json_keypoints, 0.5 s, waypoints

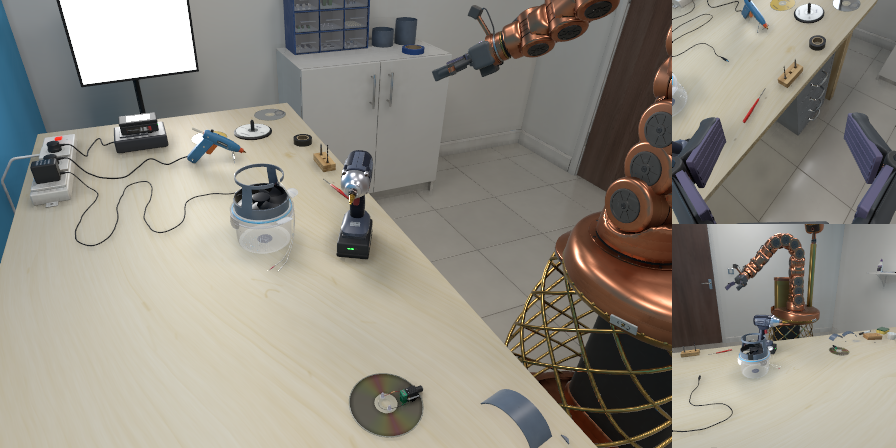R 198 -516 334, 57 -66 -50, -77 -63 -5, 96. Camera 870 489 674, -31 -77 -55, -93 37 1
{"arm": {"points": [130.0, -437.5, 393.4, 242.9, -479.9, 336.6, 153.0, -553.0, 331.0]}}

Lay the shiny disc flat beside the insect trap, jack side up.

{"arm": {"points": [162.4, -421.4, 390.8, 258.3, -473.3, 329.6, 205.6, -519.6, 326.5]}}
